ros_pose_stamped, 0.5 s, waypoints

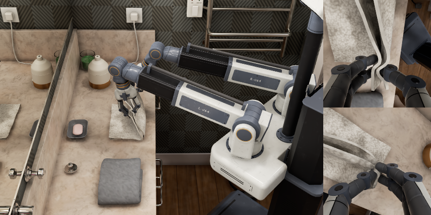R 645 228 130, 36 29 -89, 93 -22 31, 0, tips 0 -8 146, 12 5 147, -12 7 147. L 527 345 125, -13 -12 -98, -72 -67 18, 0, tips 0 9 146, 12 -7 147, -12 -6 147. Camera -540 1280 1308, 53 -56 -63, -72 -70 1
right_pose: {position: {x: 0.6445, y: 0.2280, z: 0.1299}, orientation: {x: 0.743, y: 0.626, z: 0.238, w: 0.006}}
right_gripper: {position: 0.0000}
right_thumb: {thumb_x: 0.0000, thumb_y: -0.0078, thumb_z: 0.1457}
right_index: {index_x: 0.0115, index_y: 0.0051, index_z: 0.1468}
right_middle: {middle_x: -0.0115, middle_y: 0.0072, middle_z: 0.1473}
left_pose: {position: {x: 0.5271, y: 0.3454, z: 0.1253}, orientation: {x: 0.914, y: -0.395, z: -0.036, w: 0.084}}
left_gripper: {position: 0.0000}
left_thumb: {thumb_x: 0.0000, thumb_y: 0.0085, thumb_z: 0.1464}
left_index: {index_x: 0.0115, index_y: -0.0065, index_z: 0.1472}
left_middle: {middle_x: -0.0115, middle_y: -0.0063, middle_z: 0.1471}

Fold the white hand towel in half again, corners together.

right_pose: {position: {x: 0.6871, y: 0.2712, z: 0.0803}, orientation: {x: 0.742, y: 0.626, z: 0.240, w: 0.006}}
right_gripper: {position: 0.0009}
right_thumb: {thumb_x: 0.0000, thumb_y: 0.0244, thumb_z: 0.1245}
right_index: {index_x: 0.0115, index_y: -0.0200, index_z: 0.1319}
right_middle: {middle_x: -0.0115, middle_y: -0.0203, middle_z: 0.1318}
left_pose: {position: {x: 0.5655, y: 0.3865, z: 0.0782}, orientation: {x: 0.914, y: -0.395, z: -0.035, w: 0.082}}
left_thumb: {thumb_x: 0.0000, thumb_y: -0.0252, thumb_z: 0.1235}
left_index: {index_x: 0.0115, index_y: 0.0199, index_z: 0.1321}
left_middle: {middle_x: -0.0115, middle_y: 0.0200, middle_z: 0.1319}
